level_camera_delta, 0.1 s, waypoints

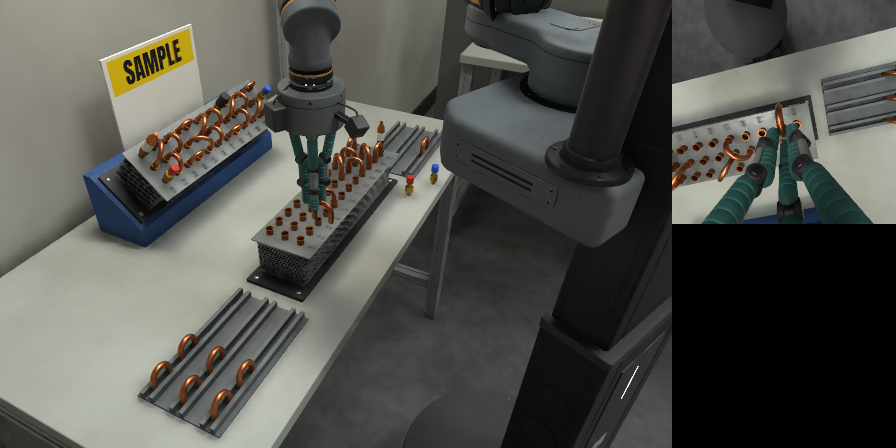R -37 497 742, 0 100 0, 3 0 -100, 12. Base. Camera 678, 0 60 80, 100 0 0

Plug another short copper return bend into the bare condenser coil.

R508500520500481500488 B499500500
